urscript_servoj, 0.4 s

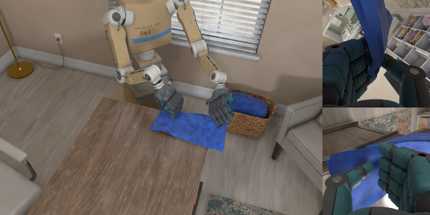R joints 44 13 93 27 -99 -13, 693 -141 821, 45 29 -85, 71 47 53, 9, tips 0 -19 181, 43 16 183, 14 16 183, -14 16 183, -43 16 183. L joints 61 6 47 36 -27 -78, 927 40 898, 88 -40 -25, 19 78 -59, 1, tips 0 18 181, 43 -9 184, 14 -9 184, -14 -9 184, -43 -9 184. Torso joints 366. Camera 1728 -751 2145, -61 31 -73, 45 89 0
servoj([0.7730, 0.2199, 1.6196, 0.4633, -1.7220, -0.2341]) # right
rq_move(240) # right
set_thumb([0.000, -0.019, 0.181]) # right
set_index([0.043, 0.016, 0.183]) # right
set_middle([0.014, 0.016, 0.183]) # right
set_ring([-0.014, 0.016, 0.183]) # right
set_little([-0.043, 0.016, 0.183]) # right
servoj([1.0694, 0.1038, 0.8126, 0.6332, -0.4725, -1.3649]) # left
rq_move(253) # left
set_thumb([0.000, 0.018, 0.181]) # left
set_index([0.043, -0.009, 0.184]) # left
set_middle([0.014, -0.009, 0.184]) # left
set_ring([-0.014, -0.009, 0.184]) # left
set_little([-0.043, -0.009, 0.184]) # left
set_torso([0.366])

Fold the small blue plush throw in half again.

servoj([0.7882, 0.2438, 1.5795, 0.4846, -1.6979, -0.2450]) # right
rq_move(237) # right
set_thumb([0.000, -0.021, 0.181]) # right
set_index([0.043, 0.016, 0.184]) # right
set_middle([0.014, 0.016, 0.184]) # right
set_ring([-0.014, 0.016, 0.184]) # right
set_little([-0.043, 0.016, 0.184]) # right
servoj([1.0696, 0.1037, 0.8127, 0.6320, -0.4726, -1.3647]) # left
rq_move(255) # left
set_thumb([0.000, 0.003, 0.175]) # left
set_index([0.043, -0.003, 0.182]) # left
set_middle([0.014, -0.003, 0.182]) # left
set_ring([-0.014, -0.003, 0.182]) # left
set_little([-0.043, -0.003, 0.182]) # left
